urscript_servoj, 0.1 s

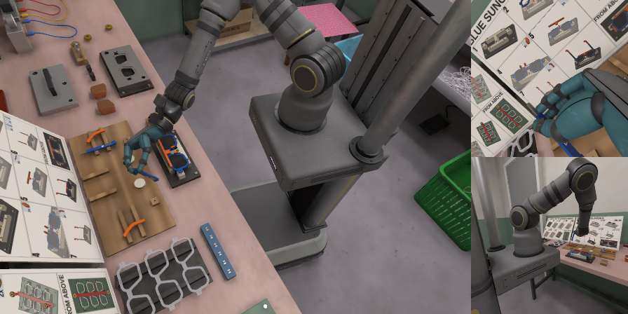R joints 61 56 49 120 100 29 -69, 519 75 956, 20 97 -13, 88 -24 -40, 4, tips 13 29 104, 20 46 105, 5 45 105. Torso joints 589. Base. Camera 461 498 1580, -23 -52 -82, -95 29 9
servoj([1.0643, 0.9771, 0.8577, 2.0996, 1.7458, 0.4977, -1.2040])
rq_move(242)
set_thumb([0.013, 0.029, 0.104])
set_index([0.020, 0.046, 0.105])
set_middle([0.005, 0.045, 0.105])
set_torso([0.589])
set_base([0.000, 0.000, 0.0000])

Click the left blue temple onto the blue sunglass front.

servoj([1.1278, 1.0880, 0.7820, 2.0691, 1.4915, 0.7354, -1.2130])
rq_move(254)
set_thumb([0.013, 0.039, 0.101])
set_index([0.019, 0.041, 0.103])
set_middle([0.005, 0.041, 0.103])
set_base([0.000, 0.000, -0.0001])
